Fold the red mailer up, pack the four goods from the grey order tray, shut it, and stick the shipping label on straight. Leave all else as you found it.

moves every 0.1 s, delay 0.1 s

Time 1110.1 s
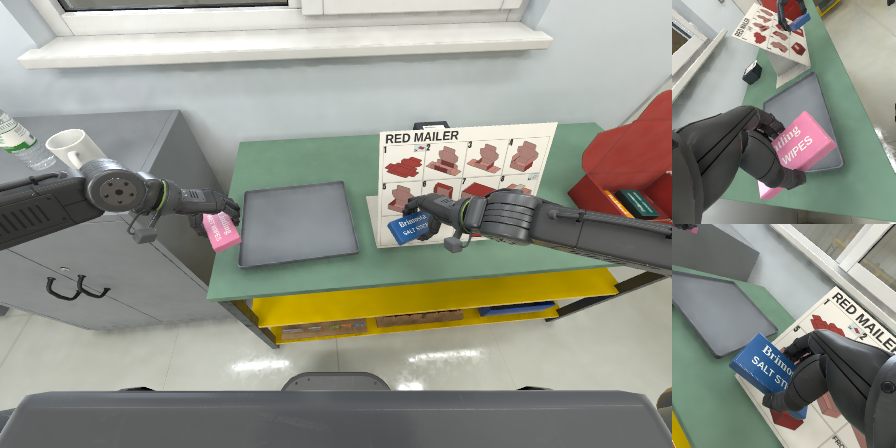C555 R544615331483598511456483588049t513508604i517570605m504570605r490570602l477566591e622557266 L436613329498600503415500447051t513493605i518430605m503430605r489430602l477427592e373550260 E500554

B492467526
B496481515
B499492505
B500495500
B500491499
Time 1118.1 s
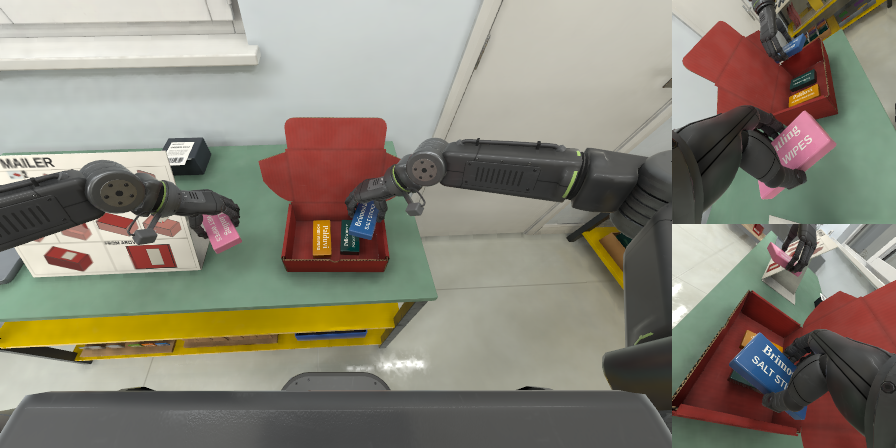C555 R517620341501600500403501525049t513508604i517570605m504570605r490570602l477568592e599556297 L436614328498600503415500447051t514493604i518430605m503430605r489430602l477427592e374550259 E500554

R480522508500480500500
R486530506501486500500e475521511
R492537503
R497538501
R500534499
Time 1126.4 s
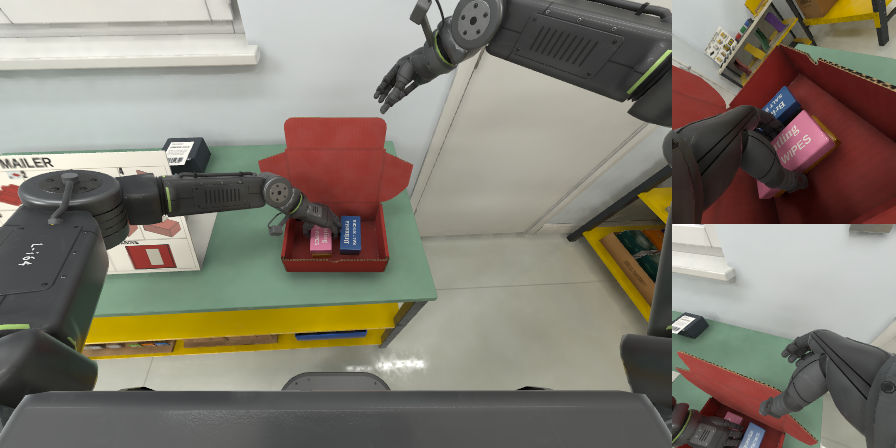C555 R523567373443580484500520598065t512500605i517578605m504578605r489578602l477579590e595532297 L490643343500600507400500500061t513498605i518424605m503425605r489424602l477422591e412568302 E500554

Lt499500500l500501500
Lt500499500l500501500
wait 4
L499500499
hold
hold
Lm500501500
hold
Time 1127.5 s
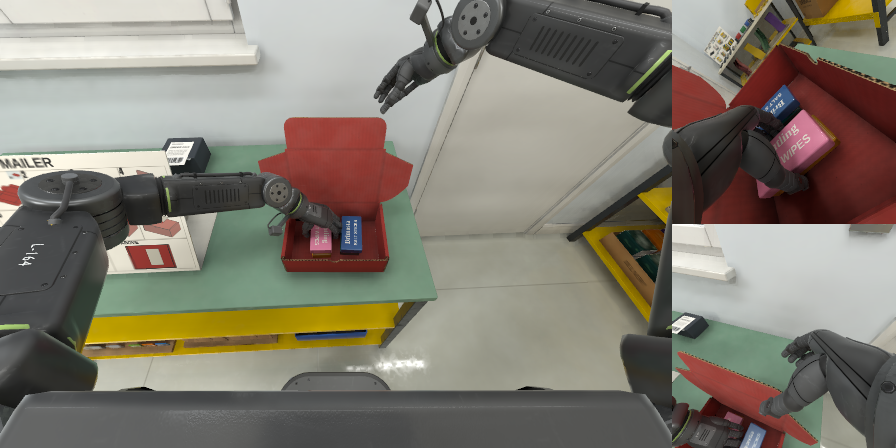C555 R523567373443580484500520598065t512500605i517578605m504578605r489578602l477579590e595532297 L490643343500600507400500500064t513499604i518423605m504422605r489422602l477422590e412568302 E500554

hold
Rt500505500i500495500m500495500r500494500l500495502 L500489498
Rt500511500i500489500m500489500r500489500l500490502 L499478497500499500500
Rt500511500i500489500m500488500r500488500l500489501 L498462497499498500500
R499499498t500511500i500489500m500488500r500489500l500488500 L496453496498496500500
Rt500509500i500495500m500495500r500495500l499497499 L491453496496493500500e486472496
Rt500503500i500495500m500495500r500496500l500496500 L485460495495489499500
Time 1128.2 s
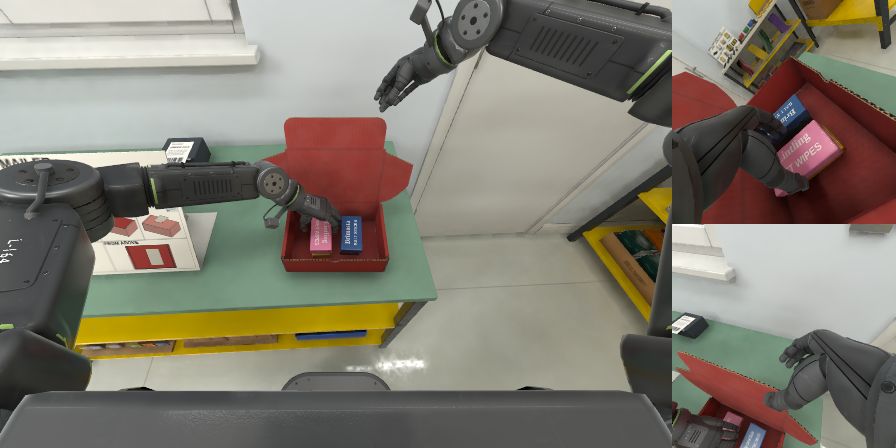C555 R523567373443580484500520598042t512511605i517566606m504566605r489566602l477567592e595532297 L489633342500600506400500498064t513499604i518423605m504422605r489422602l477422590e409562302 E500554

Rt500503500m500498500 L478468495492484498500
Ri500497500l500498500 L473474495491481497500
Rt501510498i500494499m500497499 L471477494490480497500
Rt500501500i501500500m500499500 L470478494490479497500
Ri500501500e498502501 L470479494490479498500e477485480
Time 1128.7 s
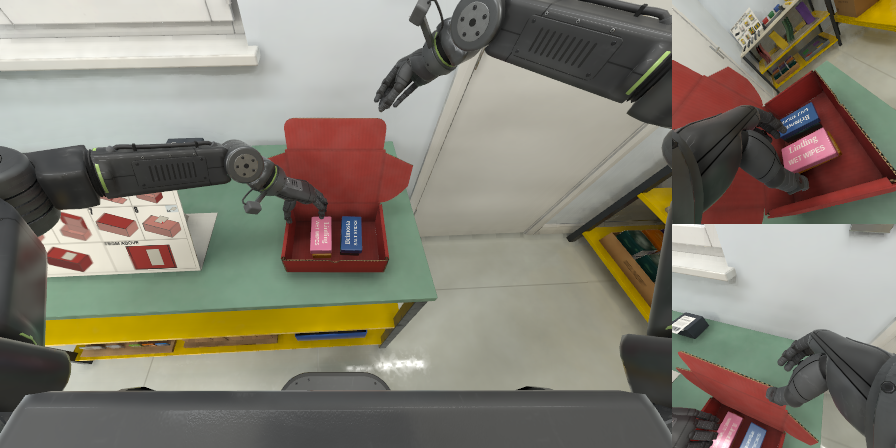C555 R523568373443580484500520598030t513518604i517560605m504561605r489562602l477563592e595532297 L480619340503600496403502476064t513499604i518423605m504422605r489422602l477422590e399554296 E500554

Rm500501500 L470479495490479497500
L471479498490480496500
L473479503490480494500
L474480506490481493500
L476481509490481493500
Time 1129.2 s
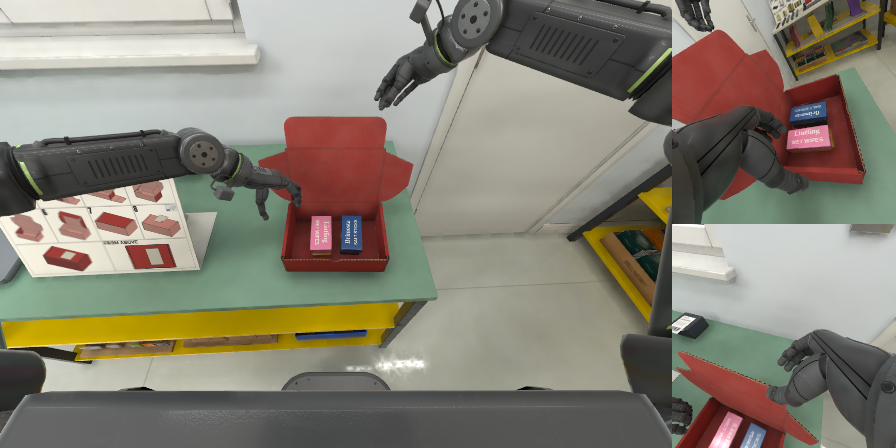C555 R523567373443580484500520598030t512518605i517561605m504561605r489562602l477563592e595532297 L468610339511598484415501447064t513499604i518423605m504422605r489422602l477422590e389548287 E500554

L476481510490481492500
L476481510490480492500
L476481510490480492500
L476481510490480492500e492495488
L476481511490481492500
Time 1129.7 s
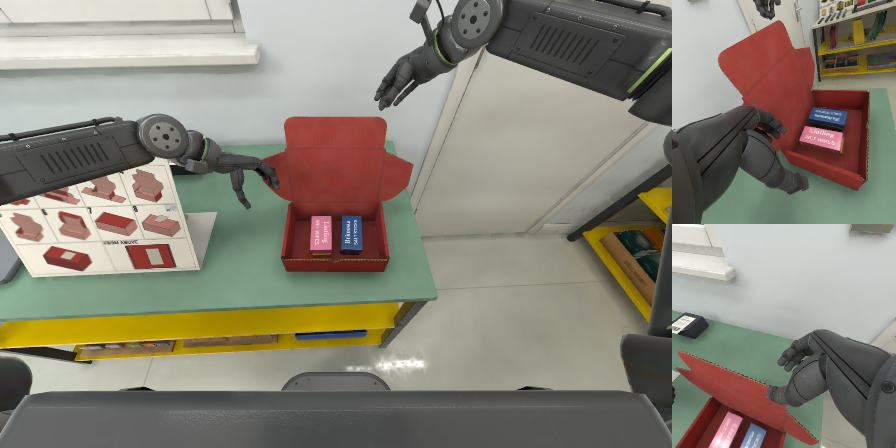C555 R523567373443580484500520598030t512518605i517561605m504561605r489562602l477563592e595532297 L458602343529593475434500425064t513499604i518423605m504422605r489422602l477422590e384548280 E500554

L477482510490481492500
L479484512491480492500
R500500499 L483486514492480492500
R498503498 L488490518493480493500
R495508497 L494493522493479493500
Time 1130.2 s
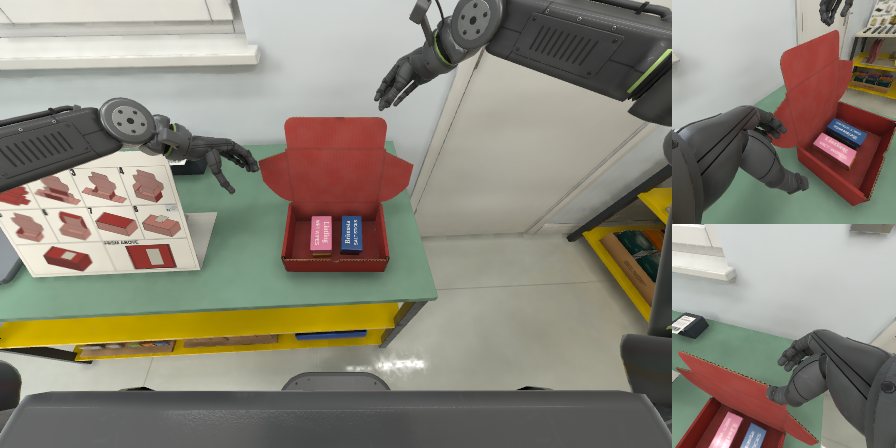C555 R523567373443580484500520598030t512518605i517561605m504561605r489562602l477563592e595532297 L449595349547584473458495409064t513499604i518423605m504422605r489422602l477422590e381546275 E500554

R491513496501500500500 L498495525494479493500
R488518495502500500500e496502503 L500496526494478493500e507493511
R486520494 L500496526495478493500
R485520493502500500500 L499496525495479494500
R488518493502500500500 L498497521496482495500
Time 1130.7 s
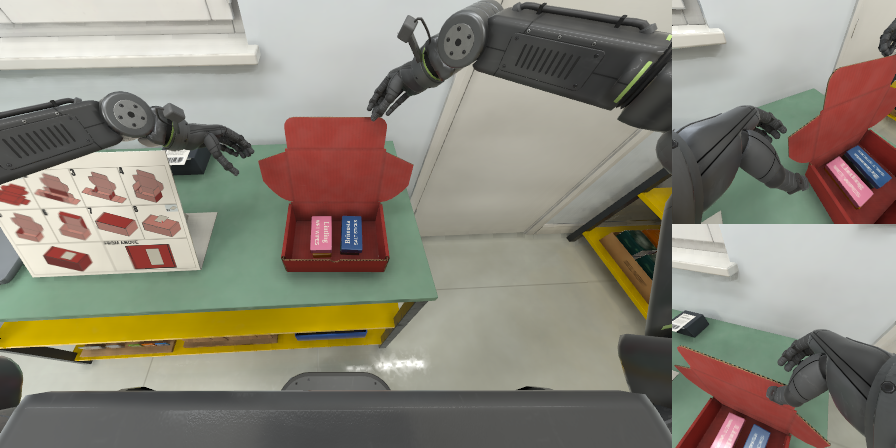C555 R519573372443581485500519598030t512518605i517561605m504561605r489562602l477563592e594533298 L448592359563576482487488402064t513499604i518423605m504422605r489422602l477422590e383544278 E500554

R490514495 L498498516497486496500
R495509497 L499499509498491497500
L500499504
R500501498
hold
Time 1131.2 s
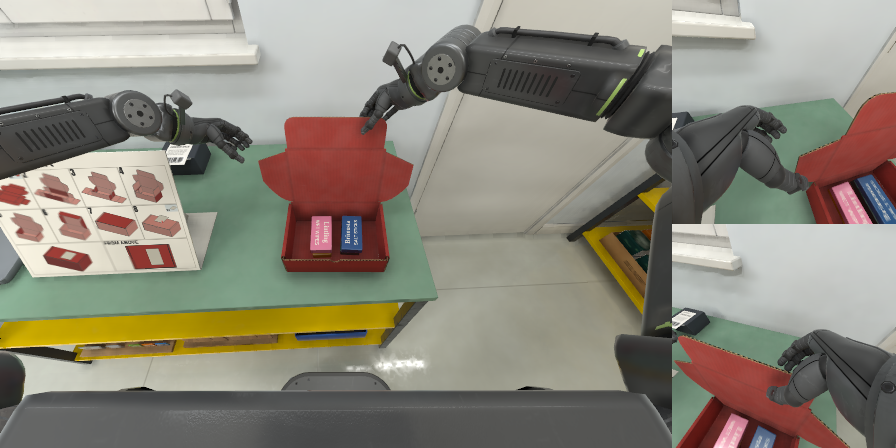C555 R515579371443581486500517599030t512518605i517561605m504561605r489562602l477563592e593534299 L448591366569571491505483402064t513499604i518423605m504422605r489422602l477422590e385543281 E500554

hold
hold
L501499499
hold
R501499499 L502499499
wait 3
Rt500504500i500497500m500498500r500497500l500497500
Rt500506500i500495500m500496500r500495500l500495500
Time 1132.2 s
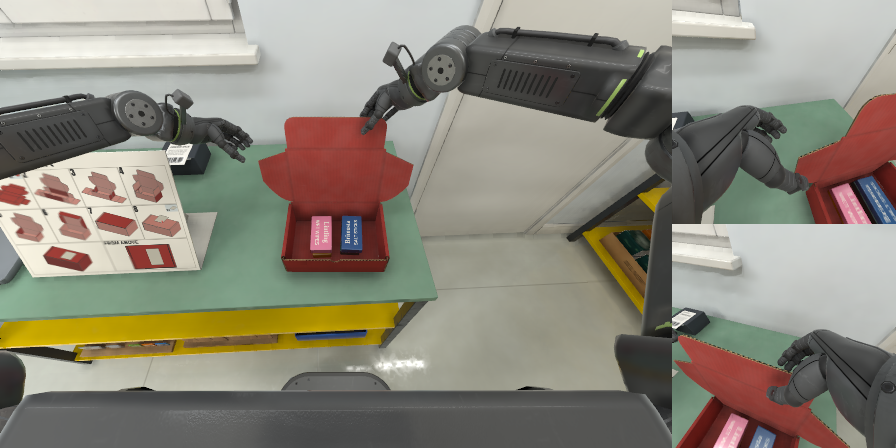C555 R515579371443581486500517599030t512518605i517561605m504561605r489562602l477563592e593534299 L448591367569571492505484401064t513499604i518423605m504422605r489422602l477422590e385543281 E500554

Ri500495500m500496500r500495500l500495500
Rt500505500i500495500m500496500r500495500l500495500
Rt500505500i500495500m500496500r500495500l500495500
Ri500495500m500496500r500495500l500495500
Rt500505500i500495500m500496500r500495500l500495500
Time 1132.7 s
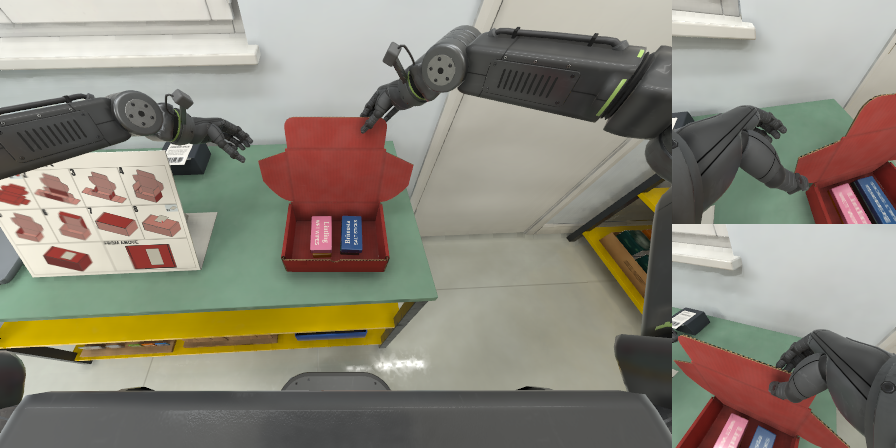C555 R515579371443581486500517599017t513525605i517554605m504555605r489555602l477556592e593534299 L448591367570571492505484401064t513499604i518423605m504422605r489422602l477422590e385543281 E500554

Rt500505500i500494500m500496500r500495500l500495500
Rt500505500i500494500m500496500r500495500l500495500
Rt500505500i500494500m500495500r500495500l500495500
Rt500506499i500494499m500495500r500495500l500495500
Rm500495500r500495500l500495500
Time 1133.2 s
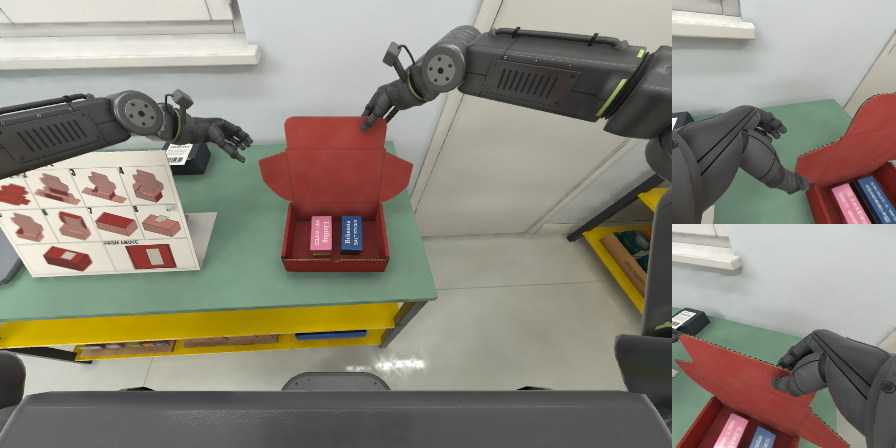C555 R515579371443581486500517599004t513531605i517546606m504549605r489547602l477549592e593534299 L448591367570571492505484401064t513499604i518423605m504422605r489422602l477422590e385543281 E500554

Rt500500499i500499499m500495500
Rt500502499i500498499m500499500r500499500l500497500
Rt501514495i500493497m500499498r500498499l500497500
Rt503525489i499488495m500497497r501497499l500497500
Rt504531484i498485493m500494496r501496498l501498499
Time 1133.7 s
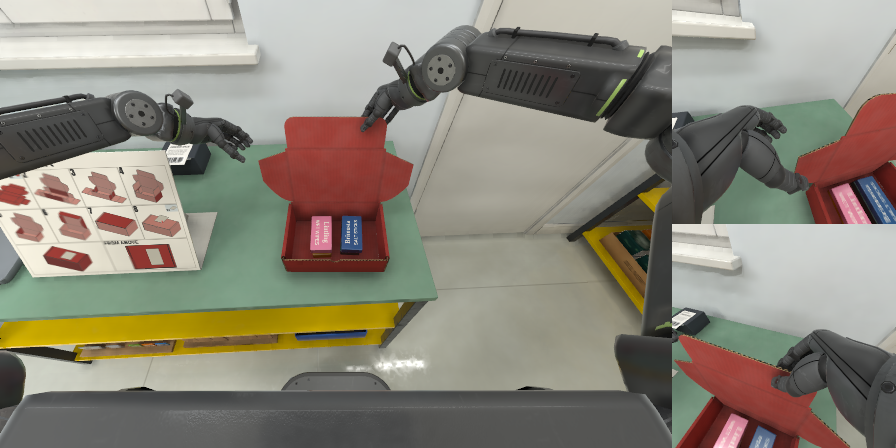C555 R515579371443581486500517599000t513532605i518544605m504545605r489544603l476543592e593534299 L448591367570571492505484401064t513499604i518423605m504422605r489422602l477422590e385543281 E500554

Ri498485493l502497499
R501499499t504529485r501495498
R501499498502500500500m501495498r500496498l501498499
R501499495505500500500
R501498492510500500500i497485493l501498499
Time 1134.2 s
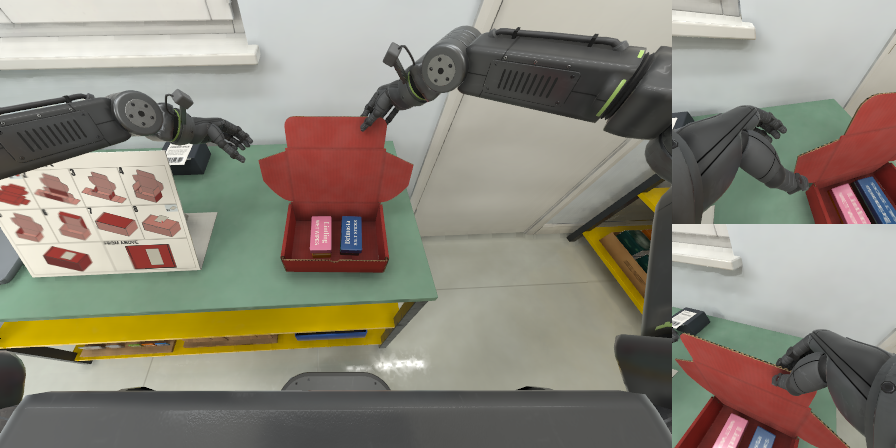C555 R515579371443581486500517599000t513533604i519543605m503544604r490543602l477543592e593534299 L448591367570571492505484401064t513499604i518423605m504422605r489422602l477422590e385543281 E500554

R501498489515501500500
R501499487519501500500
R500500486521500500500i498483492r501496498e514500489
R500501486521499500500
R500502486521499500500
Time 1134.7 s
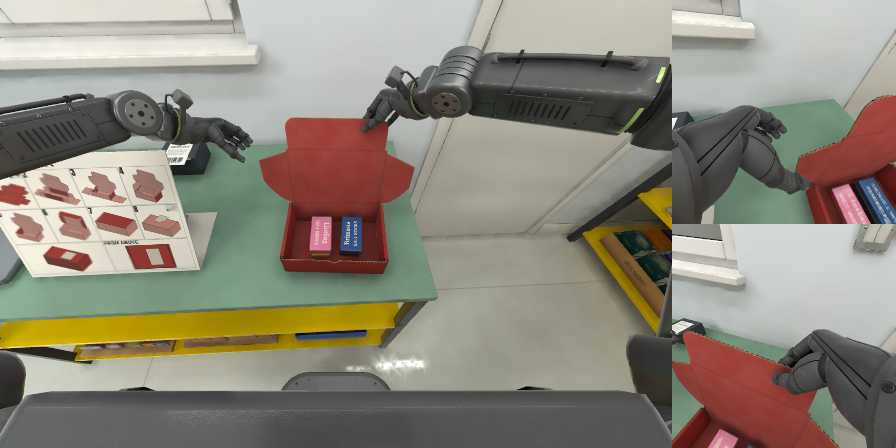C555 R516578368443582505501495600000t514535604i518545606m504544604r489543602l477542592e599533294 L448591367570571492505484401064t513499604i518423605m504422605r489422602l477422590e385543281 E500554

R500503487521499500500t502526486i498481491
R500504487521500500500
R500506487521499500500
R500508488521498500500t501525487i499479490m500494497
R500510488521497499500
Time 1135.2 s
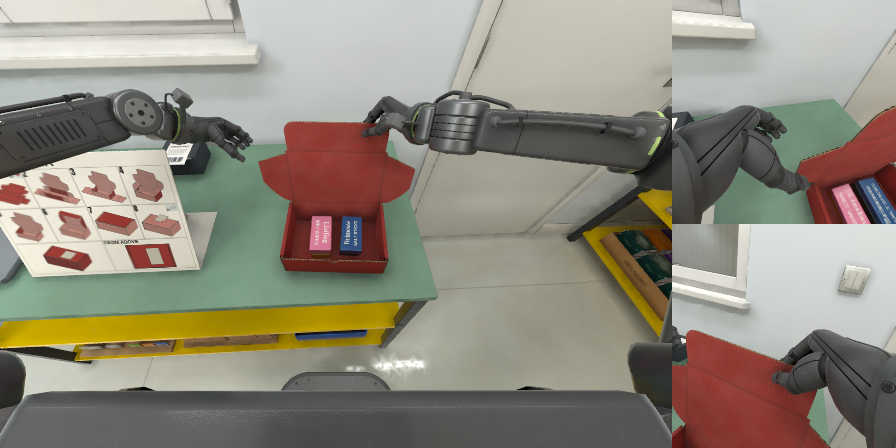C555 R516578363443577529499464593000t515536604i517546606m504544604r489542601l478542591e605543291 L448591367570571492505484401064t513499604i518423605m504422605r489422602l477422590e385543281 E500554

R501512488520497498500e508532493 Le501501502
R500514489520497498500t502526486i499481491
R500516490520497497500
R500518491520497497500
R500520492520498497500
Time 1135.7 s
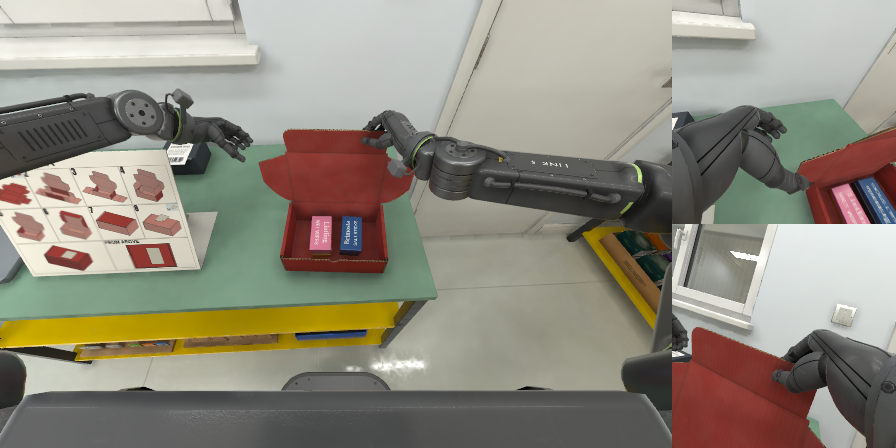C555 R516580359443566549493438578000t516539603i518549607m504545605r489542601l478541591e609555288 L448591367570571492505484401064t513499604i518423605m504422605r489422602l477422590e385543282 E500554

R499521493520498497500e499533493
R499521493520498496500
R499520494520499496500
R499520495520499496500
R499519496520499496500
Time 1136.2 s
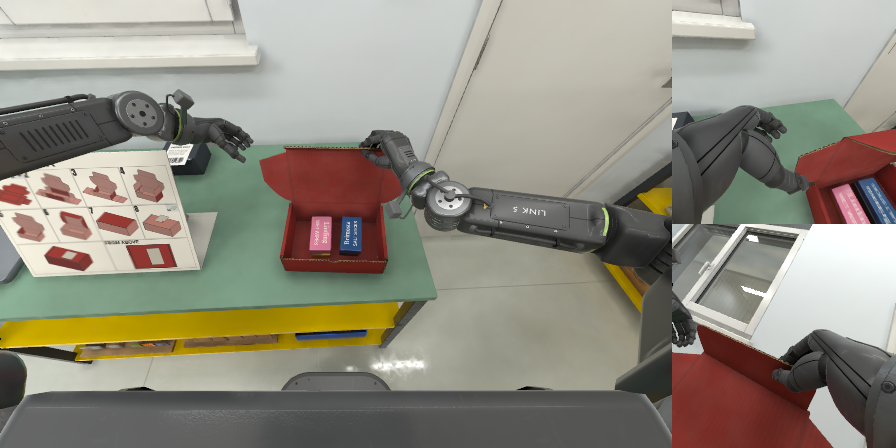C555 R516585356444552565487417555000t516539603i518549607m504547605r489544602l477542592e610568284 L448592367569571492505484401064t513499604i518423605m504422605r489422602l477422590e385543282 E500554

R500519497520499496500e493522498
R500519498520500496500
R500519499520500496500
R499517499518501497500
R499515499514501497500t501525485i498480491m500492496r501495498l500499500
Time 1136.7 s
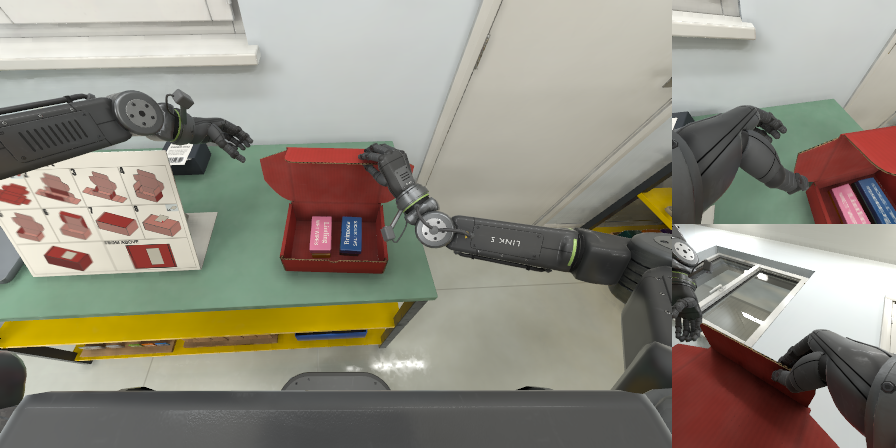C555 R516590355446532578481405526000t516538603i518548607m504547605r489545602l477542592e608577282 L448591367569571492505484401064t513499604i518423605m504422605r489422602l477422590e385543282 E500554

R499512500509501498500
hold
R500505501501500499500
Rt503526484i499481492
hold
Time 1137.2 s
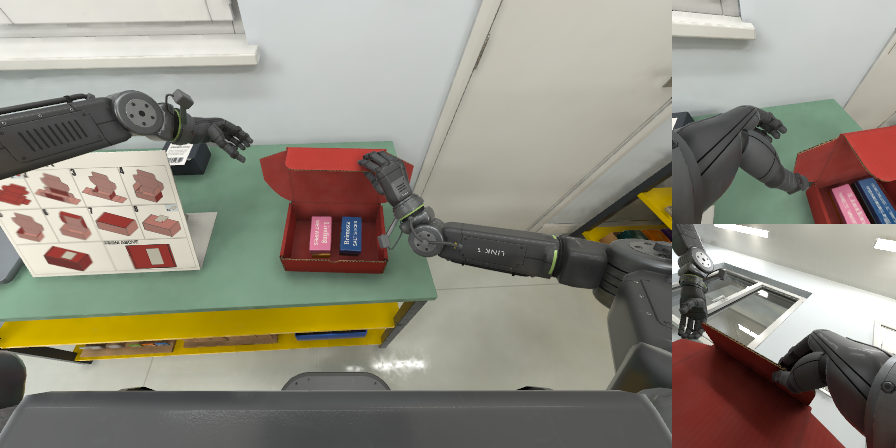C555 R515593355447522582479403512000t515537604i517548606m504547605r489545603l477542592e605581283 L448591367569571492505484401064t513499604i518423605m504422605r489422602l477422590e385543282 E500554

R500504501499501500500
hold
hold
R499502501t502523488i498484494m500493497r501496498
R499501501t501510496i499493498m500497499r501498499
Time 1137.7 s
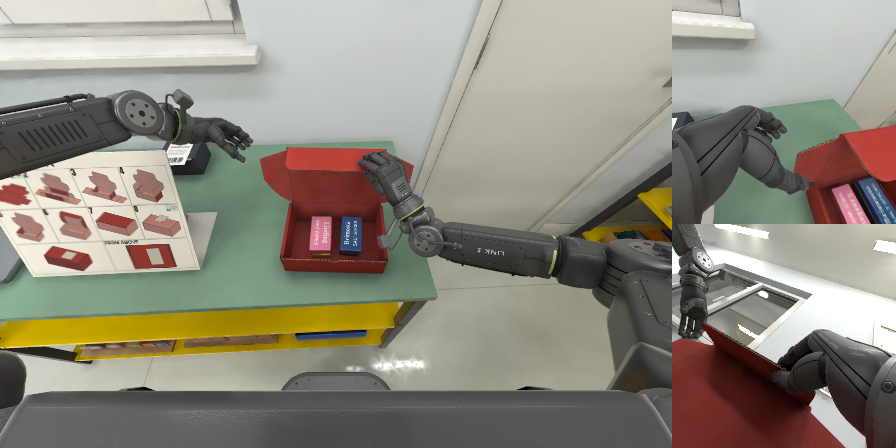C555 R515593355447522582478403512000t515537603i518548607m504547605r489545603l477542592e605581283 L448591367569571492505484401064t513499604i518423605m504422605r489422602l477422590e385543282 E500554

R500500501t500499500i501500500m500501500r500501500l500501500
R500499501i501501500r500501500
R500497500t500499500i501502500m500502500r500502500l500502500
R501496499t500498500i500502500m500502500r500502500l500503500
R505495493t500495500i500504499m500504500r500505500l500504500
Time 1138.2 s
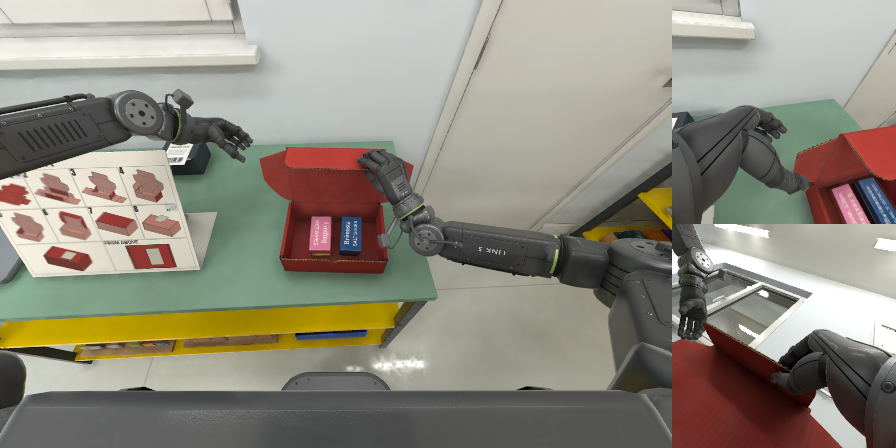C555 R515592355447522582478403513002t515535604i518551607m504549606r489547603l477543592e606580283 L448591367569571492505484401064t513499604i518423605m504422605r489422602l477422590e385543281 E500554

R510494486t499489501i500511499m500511500r500507499l500513500
R517491478498501501500t498483501i500516498m500515499r501512499l500515500
R523490473496501502500t498480501i500517496m499520498r501515500l500519501
R525492477490502504500t498479500i499519495m499518499r501518501l500521500e522484478
R524495485484503505500t499481500i499520496m499516500r500520500l500518499
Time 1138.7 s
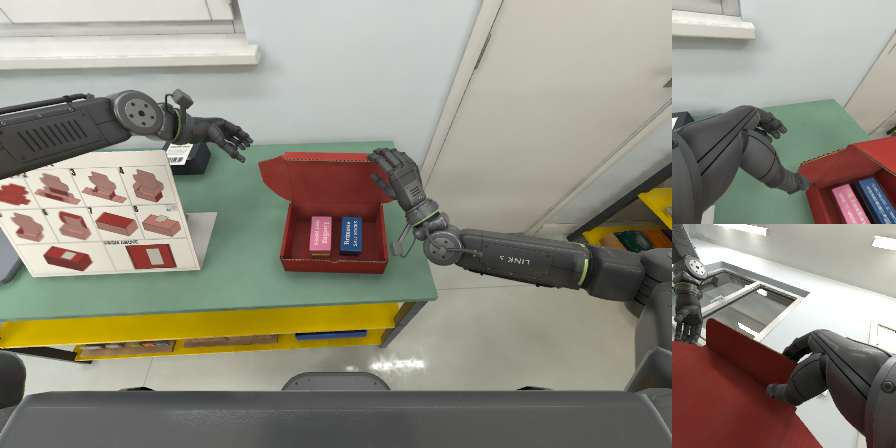C555 R521589347447525581480403516041t513516605i518571604m504569605r490562602l476562593e611578277 L448591367570571492505484401064t513499604i518423605m504422605r489422602l477422590e385543281 E500554

R522498493480504507500m500508501r500514500l501512498
R521499496478505507500i500501502m500502500r500509499l501507498
R521499497478505507500i501493503m500499500r500503500
R521498497478505507500
R522498497478505507500i500496502
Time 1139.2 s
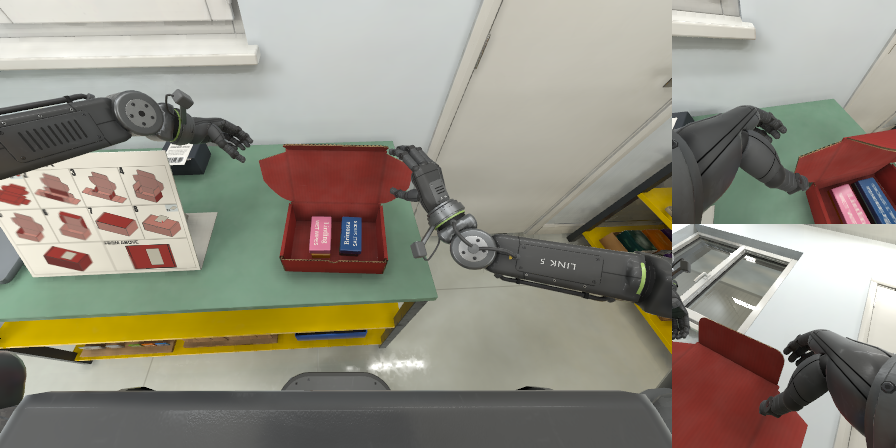C555 R531589344449543574491411545067t512500605i518581604m503579605r490579602l477579590e619571269 L448591367570571492505484401064t513499604i518423605m504422605r489422602l477422590e385543281 E500554

R522498497478505508500
R522498497478505508500
R521498497478504507500i500499500
R521498498478504507500
R520499499478505507500
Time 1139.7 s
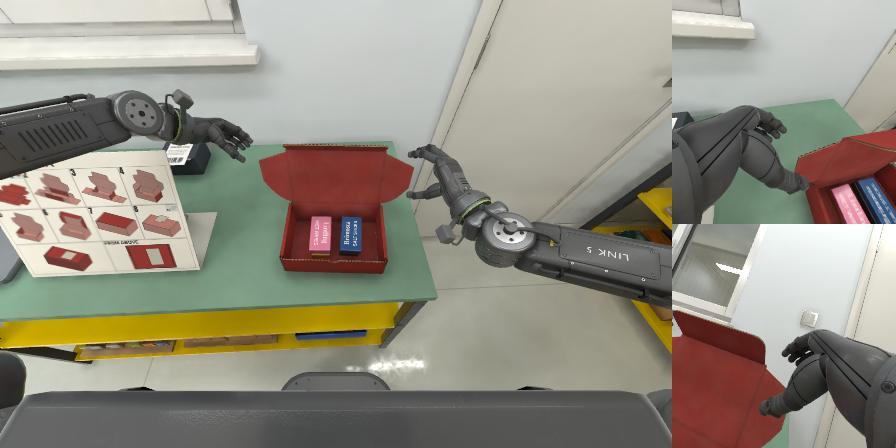C555 R540589343448560561504430572065t512500605i517579605m503578605r490579602l477580590e623564262 L448591367570571492505484401064t513499604i518423605m504422605r489422602l477422590e385543281 E500554

R518499504478505507500
R514500509478505507500
R511500515478505507500
R509501518478505507500
R508501519478505507500e495486517
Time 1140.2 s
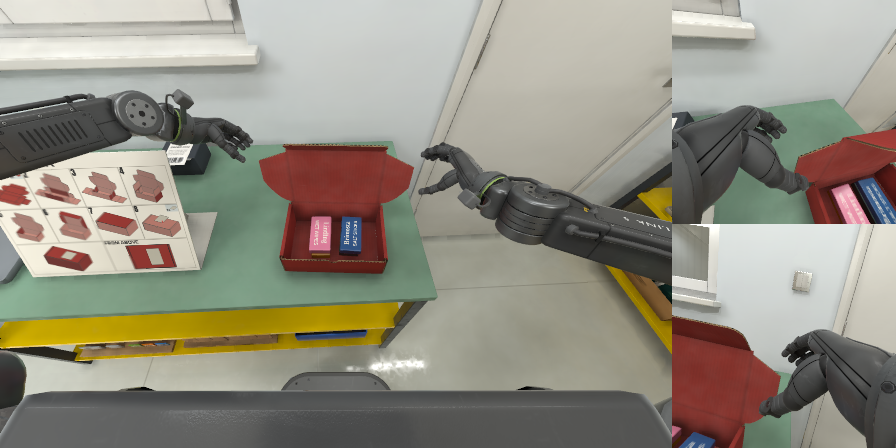C555 R546590346444571543516458589065t512500605i518578605m503578605r490579602l477580590e625558259 L448591367569571492505484401064t513499604i518423605m504422605r489422602l477422590e385543281 E500554

R508501519478505508500
R507501520478505508500
R508501520478505507500
R508501520477505507500
R508501519478504507500
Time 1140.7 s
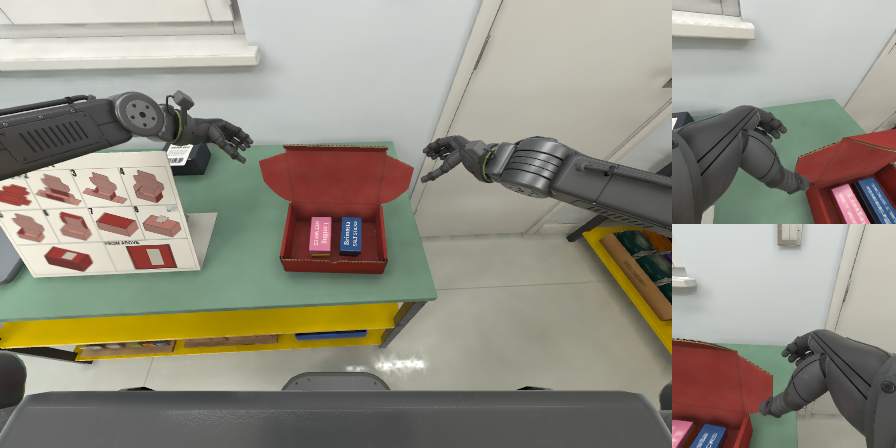C555 R549591355438575523525491596065t512500605i518578605m503578605r490579602l477580590e623553266 L448592367569571492505484401064t513499604i518423605m504422605r489422602l477422590e385543281 E500554

R506501516481504506500
R504500512486503505500
R502500506491502503500
hold
hold
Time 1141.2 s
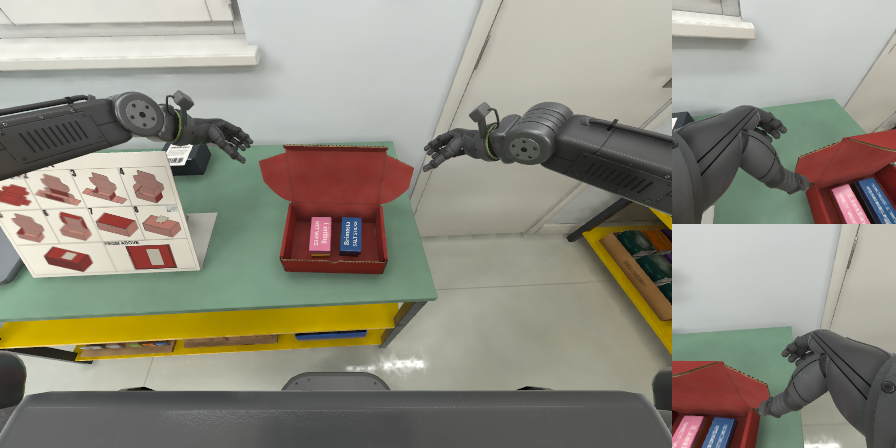C555 R551592360433574509529515594065t512500605i518578605m503578605r490579602l477580590e619550273 L448592367569571492505484401064t513499604i518423605m504422605r489422602l477422590e385543281 E500554

hold
hold
R497502499t500504500i500494500m500494500r500495500l500489502 L503502499t500494500i500507500m500506500r500506500l500510502
R494505499501500500500t500509500i500489500m500489500r500490500l500484502 L506505498t500489500i500512500m500511500r500511500l500516502
R490509500501501500500t500510500i500488500m500488500r500489500l500484501 L510510498501501500500t500488500i500513500m500512500r500512500l500516501
R487512500t500510500i500488500m500488500r500489500l500490500 L513514497t500489500i500512500m500512500r500512500l500510500
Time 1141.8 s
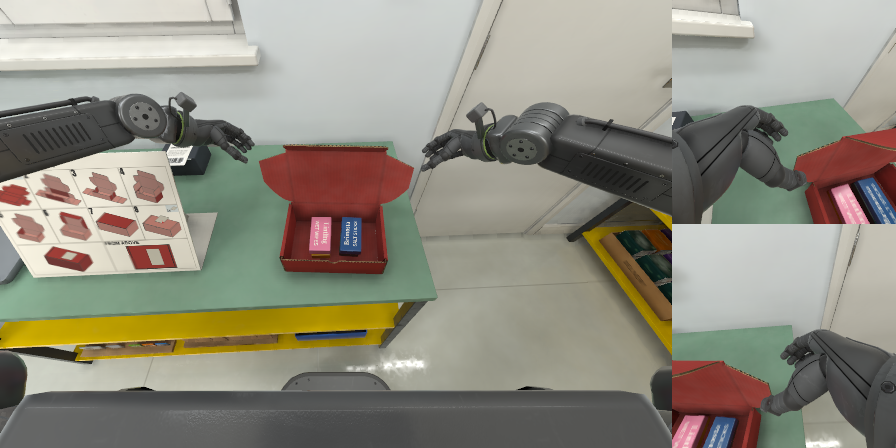C555 R550593360433574509530515594053t513506605i518571605m503571605r490573603l477568592e619550274 L449593367570571492505484401049t513492605i518431605m504430605r489429602l477433592e385543282 E500554

R485515500501501500500t500509500i500489500m500489500r500488500 L515516497501502500500t500489500i500505500m500510500r500510500l500504500
R484515499t500509500i500495500m500495500r500495500 L515516498501502500500i500505500m500505500r500505500
R484515499501501500500t500508500i500496500m500496500r500494500l500499500e493504511 L515516498501502500500t500497500i500503500m500504500r500504500
R485514499501501500500t500504499i500496500m500498500 L515515497i500501500m500501500
R487513499i500498500 L513513497501501500500t500492498i500505499m500504499
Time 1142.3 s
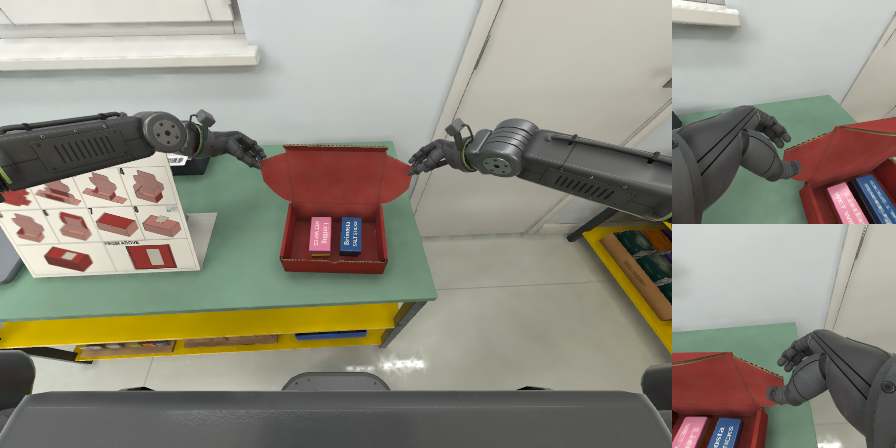C555 R544599360433574511531514594028t513519605i518559605m503560605r490560603l477561592e617552278 L455600366569572491502485401027t513480605i518441605m504441605r489441602l477440592e387545284 E500554

R490510499t500505499i500497500 L510510497501501500500t500496500i500502500m500501500e506500507
R494506499t500501500i500501500 L507506498t500490498i499505499m500503499
Lt500503501i500499501m499499501
hold
hold
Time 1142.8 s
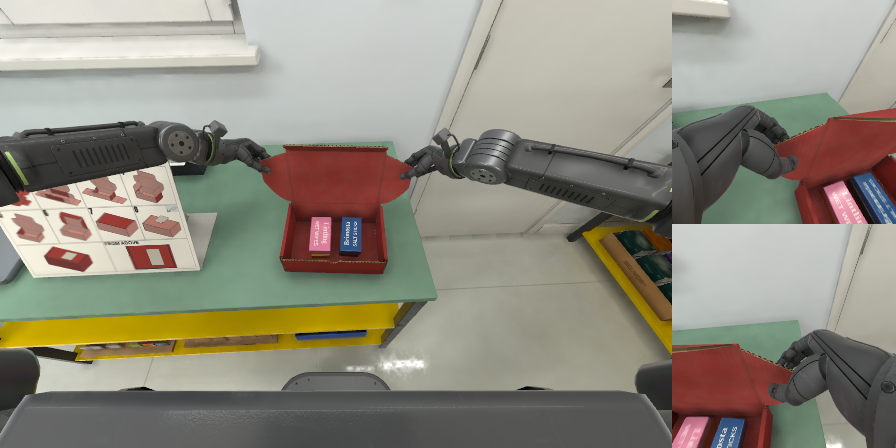C555 R541603361434574511531514594024t513521604i518558605m503558605r490558603l477560592e615554280 L459603366569572491501486401019t513475604i518444605m503443605r489442602l477440592e389545287 E500554

Li500499500m500499500
hold
hold
hold
R500499499501500500500 L499499499
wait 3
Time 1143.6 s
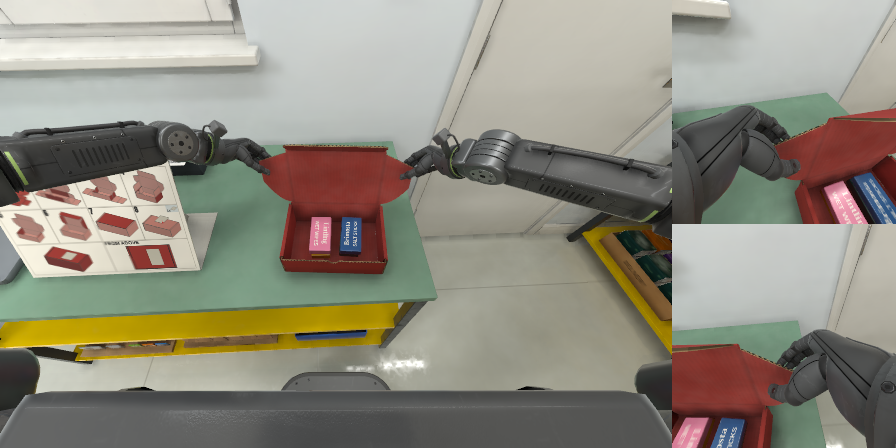C555 R541603361434574512531513594025t513521604i518558605m503558605r490558603l477560592e615554280 L458603366569572491501486401024t513479605i518442605m503442606r489442602l477440592e389545287 E500554

Rt500502500i500497500m500498500r500496500l500497500 Lt500497500i500503500m500504500r500503500l500503500
Rt500504500i500495500m500495500r500494500l500495500 Lt500494500i500506500m500506500r500505500l500505500
Ri500495500r500494500l500495500 Lr500505500
Rt500504500i500494500m500495500r500494499l500495500 Lt500495500i500506500m500506500r500505500l500506500
Rt500503500i500494500m500495500r500494500l500495500 Lt500495500i500506500m500506500r500505500l500506500
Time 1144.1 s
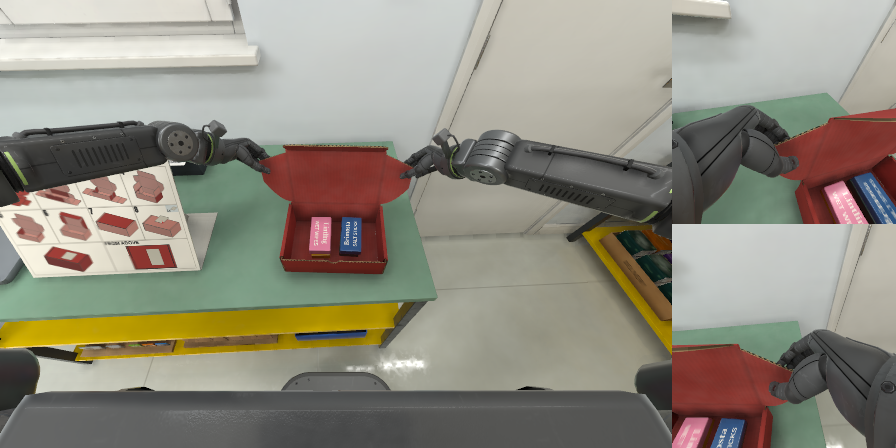C555 R541603361434574512531513594017t513524604i518554605m503554605r490553603l477556592e615554280 L458603366569572491501486401014t513474605i518448606m503447606r489447602l477444592e389545287 E500554

Rt500503500i500494500m500495500r500494500l500495500 Lt500495500i500506500m500506500r500505500l500506500
Rt500504500i500494500m500495500r500495500l500495500 Lt500495500i500506500m500506500r500505500l500506500
Rt500504500i500494500m500495500r500494500l500495500 Lt500495500i500506500m500506500r500505500l500506500
Rt500504500i500494499m500495500l500495500 Lt500495499m500505499r500506500l500506500
Rt500504500i500496499m500495500l500495500 Lt500495498i500504498m500502498r500508500l500507500
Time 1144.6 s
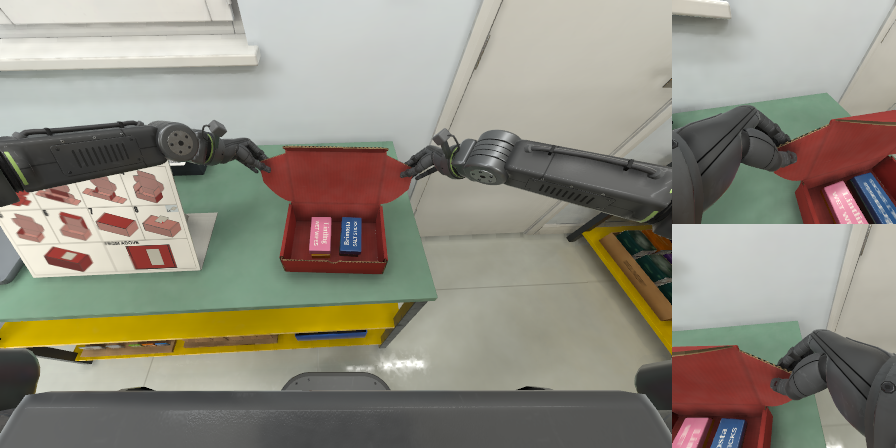C555 R541603361434574512531513594004t513529604i518545606m503546605r490545603l477548592e615554280 L458603366569572491501486401001t513468605i518455606m503455606r489454602l477454592e389545287 E500554

Rt500501500m500498500l500496500 Lt501486494i499507496m501503497
Rt501508497i500495498m500499499r500498499l500494500 Lt502478490i499510495m501505497r501504498
Rt502516494i499491497m500498498r500497498 Lt503476489r501505498
Rt502522490i499488495m500496497r501496498l501497500
Rt502520491 L500499498t502478490i499511495r501505498
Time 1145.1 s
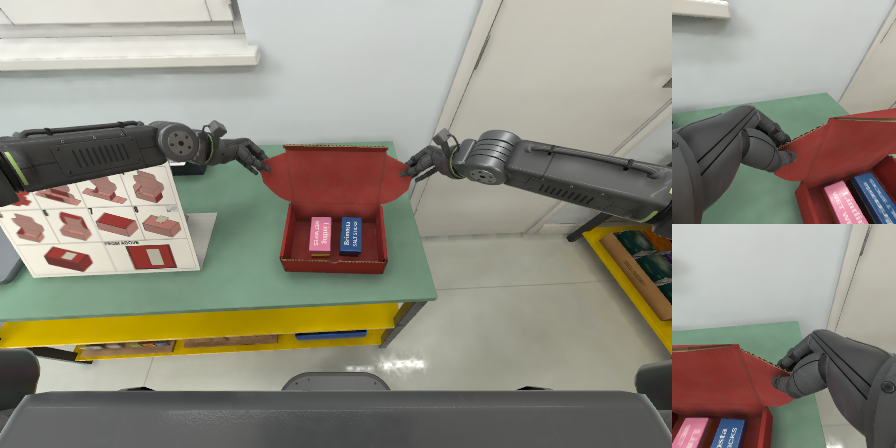C555 R541603361434574512531513594000t513532604i518543606m503544605r489543602l476541592e615554280 L458603366569572491501486401000t513467604i518456605m504456605r489457603l477460592e389545287 E500554

Rt502520491i498487494m501495497 Lr502506497
Ri496487494m501495498 Li498511495
hold
hold
R499500497500503499500 L500499497500496501500
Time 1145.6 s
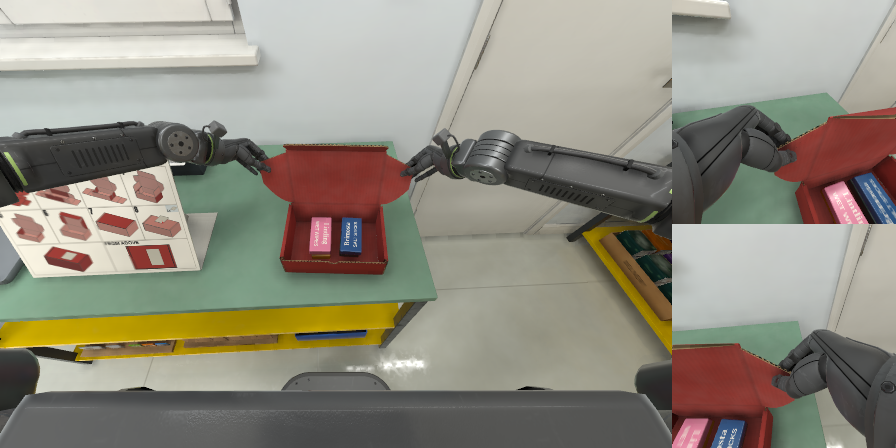C555 R541603361434574512531513594000t513532604i516542605m504543605r490542602l477540592e615554280 L458603366569572491501486401000t513467604i518457605m504457605r489458603l477460592e389545287 E500554

R499500496499505499500 L500499496500493501500e502489500
R498499494499509499500 L500498492499488502500e502482499
R498499493499512499500 L501498490499485502500e501485498
R497499492499514499500 L502498488498483502500
R496499492498514499500 L503498488498482502500
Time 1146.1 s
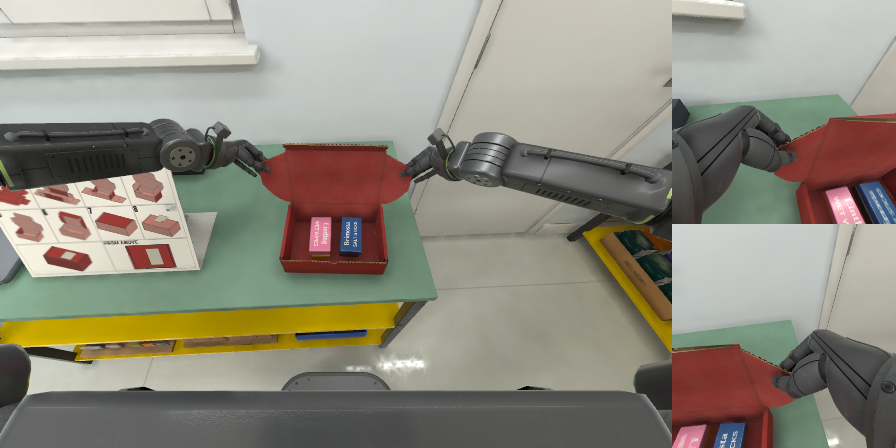C555 R540602359436575518541513590000t513532604i515542605m504543605r490543602l477540592e615554280 L458603364568573500515485402000t513467604i518457605m504456605r489457603l477460592e389540286 E500554

R495499492497514499500 L503497489498481501500
R495499492497514500500 L504497490497480501500
R495499492496514501500 L506497491497480500500
R494499492496514502500e491498511 L506497491496481500500
R494499492495513502500 L507497490495481499500
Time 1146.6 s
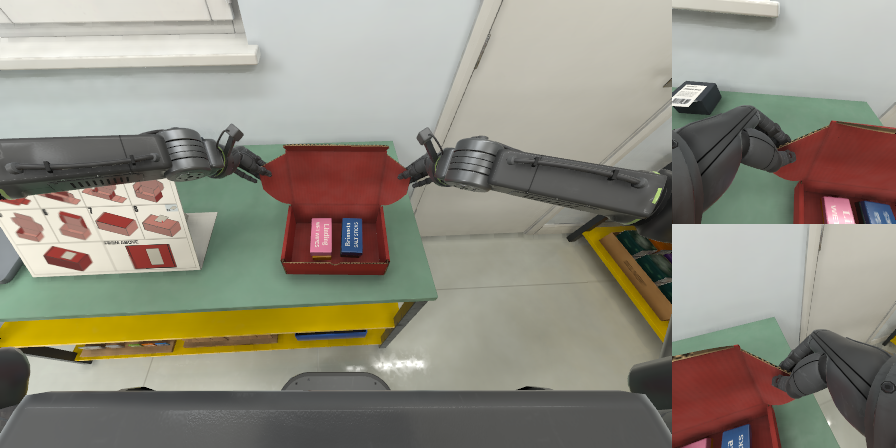C555 R539602357441576528559517579000t513532604i515542605m504543605r490543602l477540592e613555283 L460602360564575515541482411000t512467604i518457605m504456605r489456603l477460592e388542284 E500554

R493499492495513503500 L507497490494482498500
R493500493494512504500 L508499489494482497500t504478490i499509496m500504498r502508496
R492500494494512506500 L509499490494482496500
R492500494494511507500 L510499490493483494500
R492500494494510508500 L510499491493484493500
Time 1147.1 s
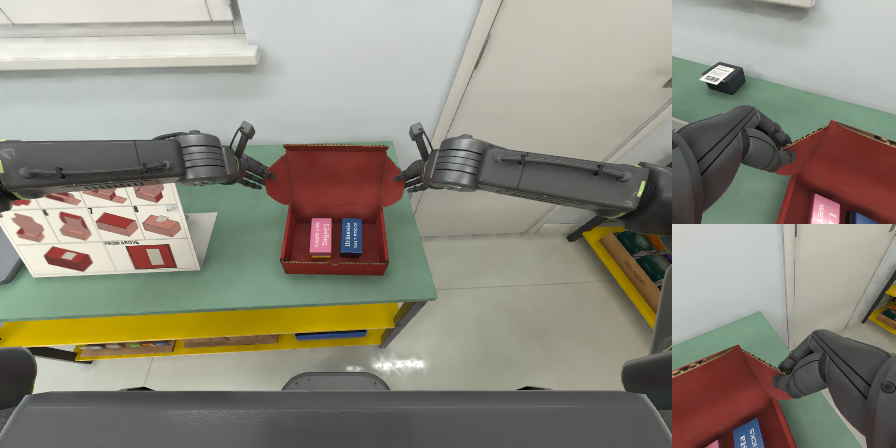C555 R536602354443575533571526565000t513532604i515542605m504543604r490542602l477540592e610555287 L462602357561575526563474426000t513467604i518457605m504456605r490457603l477460592e390543287 E500554

R493500495495508508500t502520491i501486493m500497498r500498499 L509500493494487493500m500503499r501506497
R494500496496506507500 L508500495495490494500e507498507
L506500496496494496500
Rt501521491i499487494r500498499
hold
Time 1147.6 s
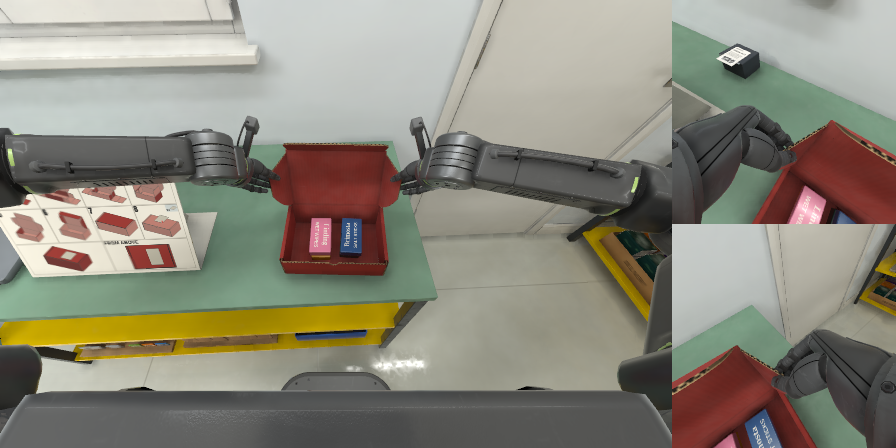C555 R535601353440572535575535556000t513531604i518542605m504544604r490543602l477540592e608556288 L465601355562572531571465439000t513467604i519456605m503455605r490456603l477460592e392542289 E500554

hold
R494499497t501516494i497491496m500497499r500498499 L505499496t502483493i498508497m500504499r500505498
R491497495500498501500t500506498i499497499m500499500r500499500 L508498494499502498500t501494498i499503499m500501500r500502499
R489496493500497501500t500499500i500501500m500501500r500501500 L510496492t500501500i501500500m500499500r500499500l500499500
R489495492t500499500m500501500r500502500l500502500 L511495491500503499500t500501500i501499500m500499500r500498500l500498500
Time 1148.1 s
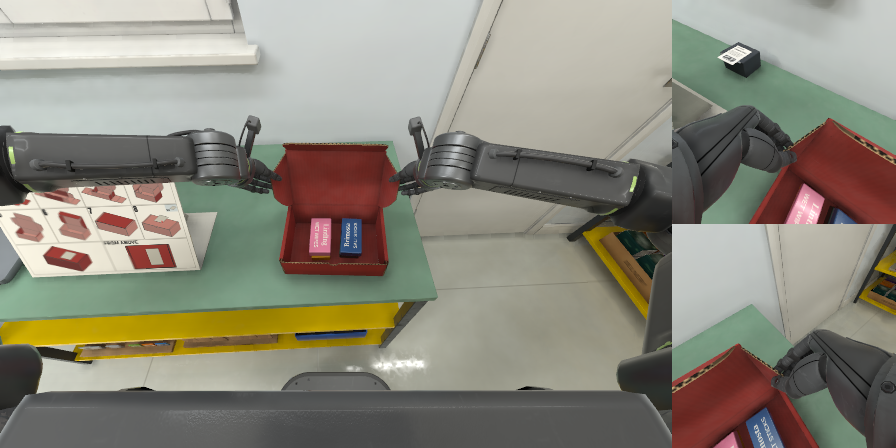C555 R534601352440572535575535556001t514531604i519544606m504544605r489543602l477540592e608556288 L466601354562572531571464440001t514468604i518454606m503454606r489457603l477460592e392542290 E500554

R490495491500496501500t499498500i500500499m500502500r500503500l500503500 L511495490500503499500t499501500i501500499m500498500r500497500l500497500
R491495492500496501500t499498500i500500499m500502500r500503500l500503500 L511495490500504499500t499501500i500500499m500498500r500497500l500497500
R491496493500495501500t499496499i500505499m500506499r500507500l500506500 L510497491499505499500t499504499i500497498m500495499r501493500l499493500
R491497494500494501500t499490499i499512498m500512500r500512500l500518500 L509498493499507499500t499510499i500492498m501490499r500488500l499484500
R491498495500493501500t499483499i499517497m500513500r500516500l500521500e499497501 L508499495499508500500t499517499i500487498m500484499r500485500l500480500
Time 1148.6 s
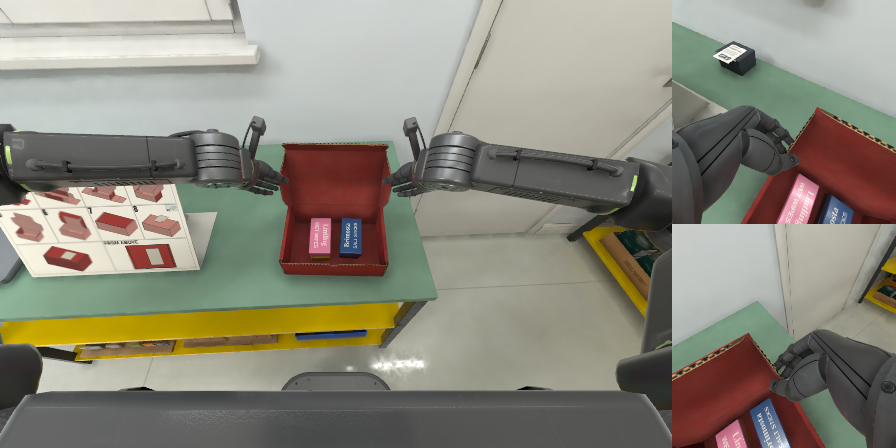C555 R530599350438572532572536559012t514526604i520552606m504549604r489548602l477545592e607556289 L470599350564572528568464437013t514473605i519446606m503449605r490451603l476454592e393541290 E500554

R491499496500492500500t499487500i497517497m500514501l500517500 L508499495500508500500t499514500i499485498m500486500l500485500
R492499496500492500500t500494501i497513498m500510501r500510500l500510500 L508499496500507500500t500508500i498489498m500492500r500490500l500490500
R493499497500492500500i498503500m499507500l500505500 L507499496500507500500t500502500i497494498l501494499
R493499498500493501500i500496502 L507499498500507500500i497498500
R494499500500493501500 L506499499500507499500i498501501
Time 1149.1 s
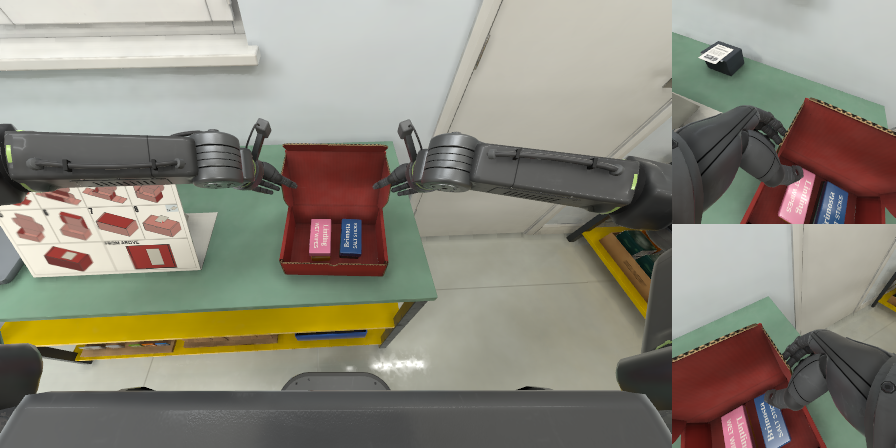C555 R526599348435572525565536566044t513513605i517572603m503568605r489565602l477567592e607555289 L473599349566572521561464430044t513487604i517428603m503433605r490434603l476433592e393541290 E500554

R495499499i501493502m500499501 L505499499500505499500i501505502l500499500
R497499499500497500500i501494501m500498501 Li501506501
Ri501493500m500498500 L501500498500501500500i501507501
Li501508501
Ri501493500 Li502508501
